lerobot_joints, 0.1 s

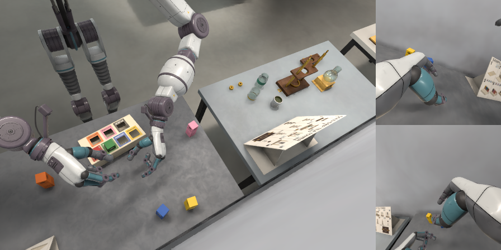R joints 109 54 -116 111 10 -17 140, 734 -82 358, 17 76 -62, 98 -7 19, 24, tips 22 27 153, 22 88 155, 8 55 93. L joints 46 42 -60 103 19 -26 104, 698 14 133, 17 -83 -53, -98 -20 0, 44, tips 22 -14 153, 22 -102 154, 9 -55 93. Torso joints 550. Base. Camera 978 -81 1049, -34 35 -88, 49 86 15
{"right_j1.pos": 109.1, "right_j2.pos": 54.4, "right_j3.pos": -116.0, "right_j4.pos": 111.0, "right_j5.pos": 9.7, "right_j6.pos": -16.9, "right_j7.pos": 139.5, "right_grip.pos": 20, "right_thumb_x.pos": 21.7, "right_thumb_y.pos": 27.3, "right_thumb_z.pos": 153.1, "right_index_x.pos": 22.2, "right_index_y.pos": 88.0, "right_index_z.pos": 154.6, "right_middle_x.pos": 8.3, "right_middle_y.pos": 54.9, "right_middle_z.pos": 93.0, "left_j1.pos": 45.6, "left_j2.pos": 42.1, "left_j3.pos": -60.3, "left_j4.pos": 102.6, "left_j5.pos": 19.3, "left_j6.pos": -25.5, "left_j7.pos": 103.5, "left_grip.pos": 37, "left_thumb_x.pos": 21.7, "left_thumb_y.pos": -13.8, "left_thumb_z.pos": 153.5, "left_index_x.pos": 21.6, "left_index_y.pos": -101.8, "left_index_z.pos": 154.4, "left_middle_x.pos": 8.6, "left_middle_y.pos": -54.6, "left_middle_z.pos": 92.6, "t1.pos": 550.3, "forward.pos": 0.0, "left.pos": 0.0, "turn_left.pos": 0.0}

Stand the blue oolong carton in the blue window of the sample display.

{"right_j1.pos": 109.1, "right_j2.pos": 54.4, "right_j3.pos": -115.9, "right_j4.pos": 111.1, "right_j5.pos": 9.7, "right_j6.pos": -16.9, "right_j7.pos": 139.5, "right_grip.pos": 20, "right_thumb_x.pos": 21.8, "right_thumb_y.pos": 26.8, "right_thumb_z.pos": 153.2, "right_index_x.pos": 22.8, "right_index_y.pos": 87.3, "right_index_z.pos": 154.6, "right_middle_x.pos": 8.2, "right_middle_y.pos": 54.9, "right_middle_z.pos": 93.0, "left_j1.pos": 49.9, "left_j2.pos": 40.8, "left_j3.pos": -61.9, "left_j4.pos": 95.6, "left_j5.pos": 23.2, "left_j6.pos": -22.8, "left_j7.pos": 101.9, "left_grip.pos": 37, "left_thumb_x.pos": 21.8, "left_thumb_y.pos": -14.0, "left_thumb_z.pos": 153.5, "left_index_x.pos": 20.9, "left_index_y.pos": -101.2, "left_index_z.pos": 154.5, "left_middle_x.pos": 8.7, "left_middle_y.pos": -54.6, "left_middle_z.pos": 92.7, "t1.pos": 550.0, "forward.pos": 0.0, "left.pos": 0.0, "turn_left.pos": 0.0}
